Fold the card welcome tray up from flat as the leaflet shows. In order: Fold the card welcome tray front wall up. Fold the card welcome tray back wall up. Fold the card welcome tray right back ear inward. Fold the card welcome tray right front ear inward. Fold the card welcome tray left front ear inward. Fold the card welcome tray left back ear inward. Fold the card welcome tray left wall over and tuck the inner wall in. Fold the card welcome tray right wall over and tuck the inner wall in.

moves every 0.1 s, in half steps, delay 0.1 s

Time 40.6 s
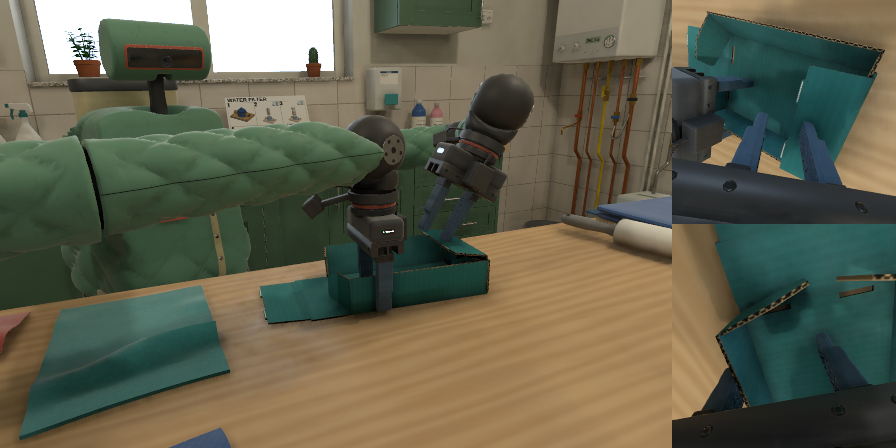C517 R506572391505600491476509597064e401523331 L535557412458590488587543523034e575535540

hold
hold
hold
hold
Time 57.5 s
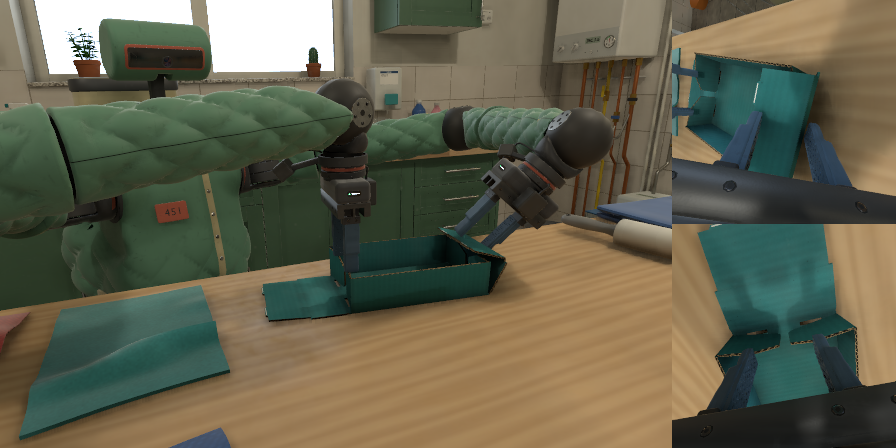C517 R496561398504600495478506597058e396518330 L550562417439578513579559517045e574524538

L480512513529514476500
L489510517529512476494
L494512517529510476500e490478449
L494514517529510476495
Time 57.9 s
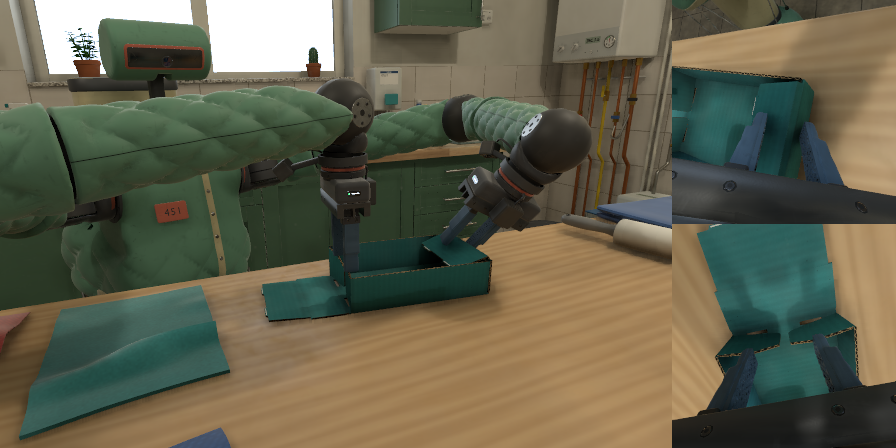C517 R496561399504600495478506597058e396518330 L546565420455582536589541519035e572517528

L494516517531508477500
L497516517531506477493e487484445
L499514513531506477500e481466443
L495512511529506476476e471442437
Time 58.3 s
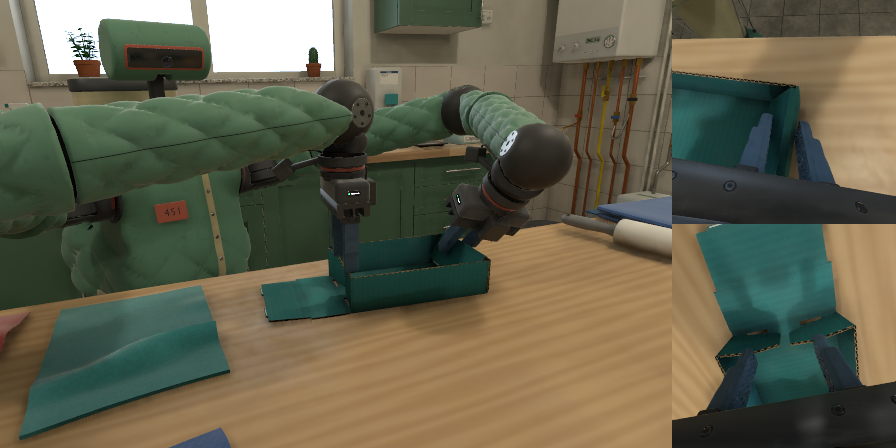C517 R496561399504600494478506597058e396518330 L546567423472578555596520521024e570511519

L500502507522502480500e471442449
L501496506513500487500e478460463
L504494505
L506490506e496496488
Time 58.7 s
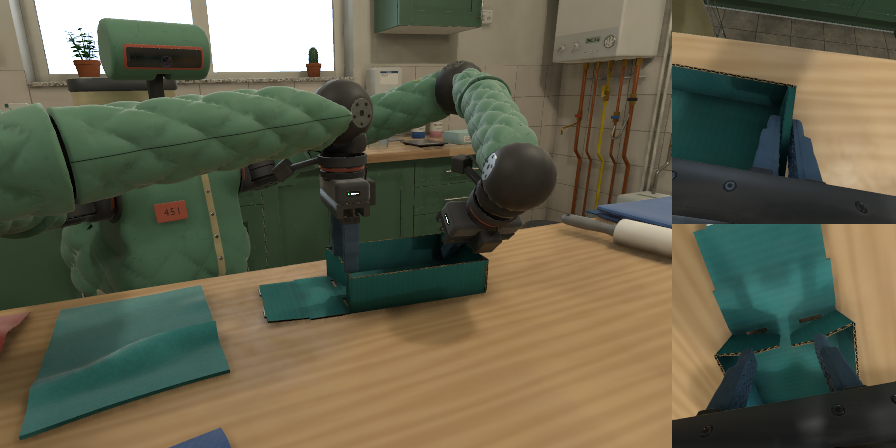C517 R496561399504600494478506597059e396518330 L546569424484572568598503520010e564499511

hold
L505492503500502504500
L503494502
hold
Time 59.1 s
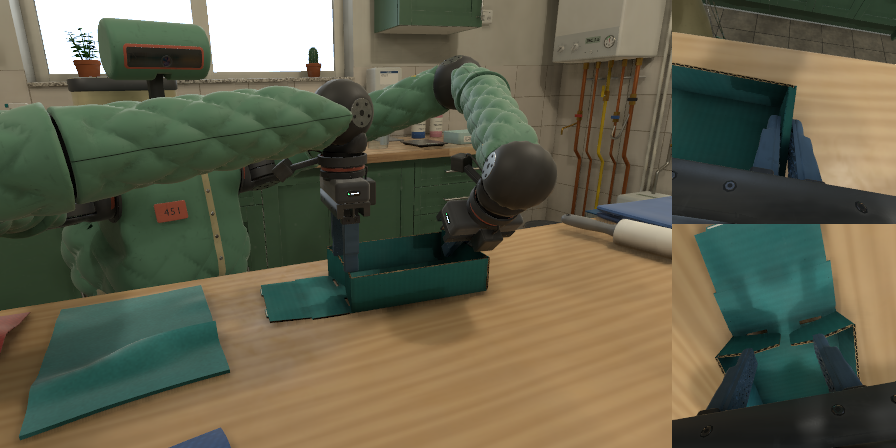C517 R496561399504600494478506597058e396518330 L546568425485571568598501521009e563497511

hold
L502508504506502499504e496504476
L502518504510502495500
L501522503e494510468
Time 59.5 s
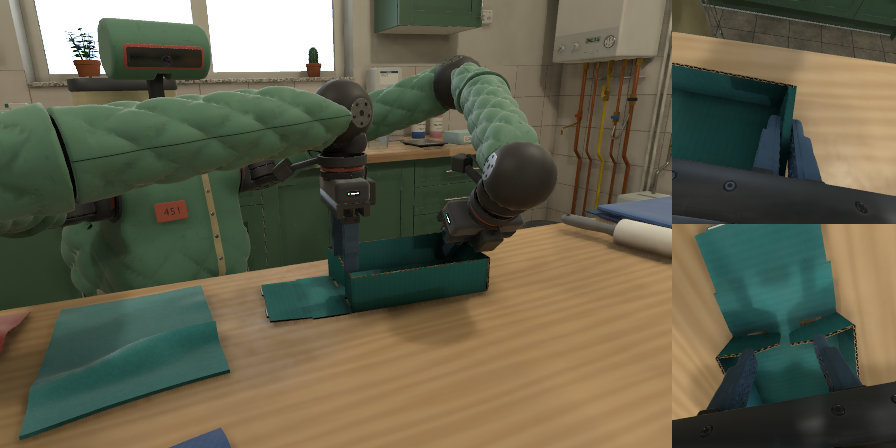C517 R496561399504600494478506597058e396518330 L546569425485571569598500521009e563496510

L501530503
L501534503504502500500
L501534506
L501530506
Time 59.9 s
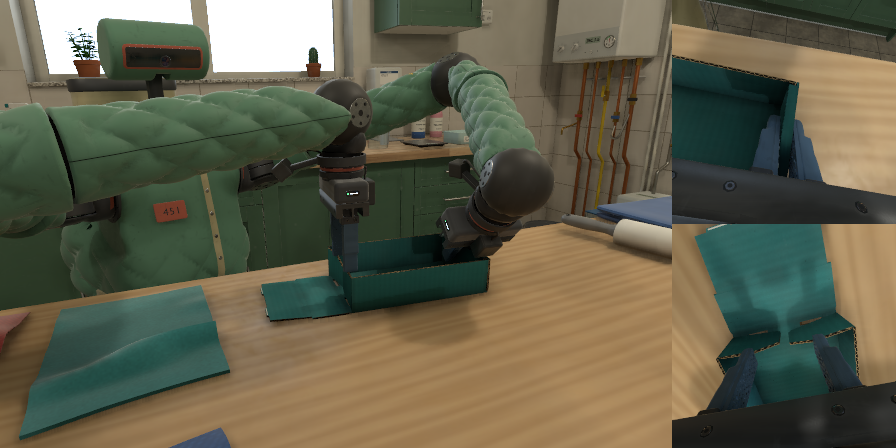C517 R496561399504600494478506597058e396518330 L546570425487572569598497521010e562496509

hold
hold
hold
hold
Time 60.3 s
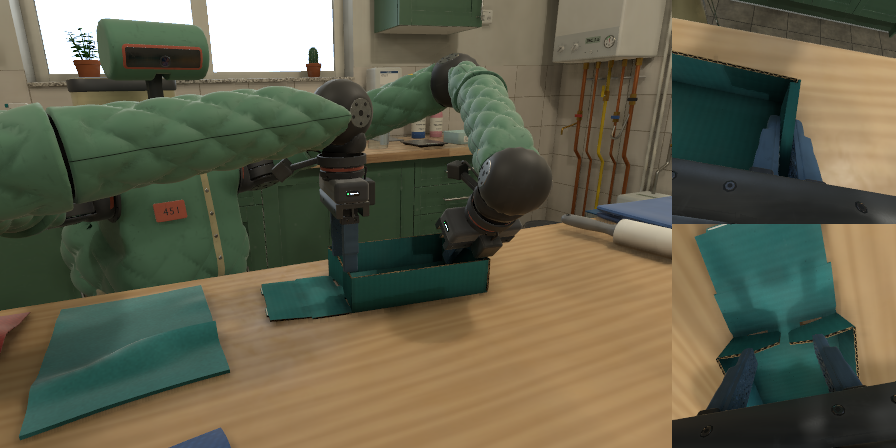C517 R496561399504600494478506597058e396519330 L547571424488573567598497521010e563496509

L499522506516502505519
L499520506
L497510505
L497500505
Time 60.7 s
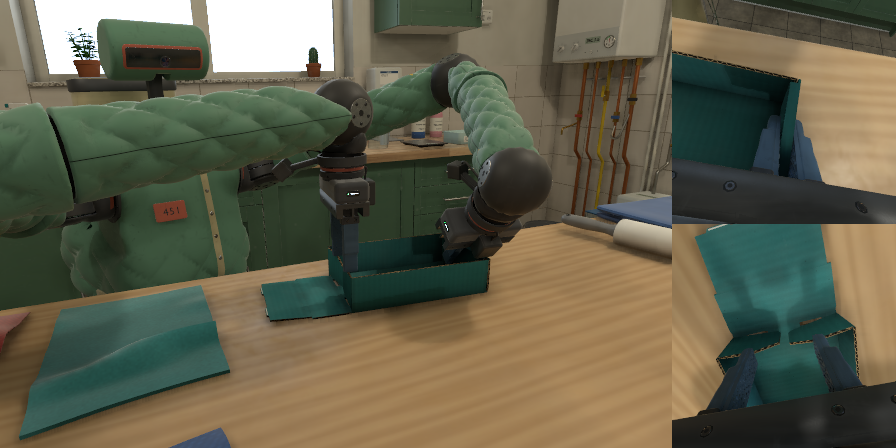C517 R496561399504600494478506597058e396519330 L547571424488573567598497521017e563496510

L497484505514502504500e494498475
L498468503508502503500
L498452496492502497500e493480503
L500446488475500494500
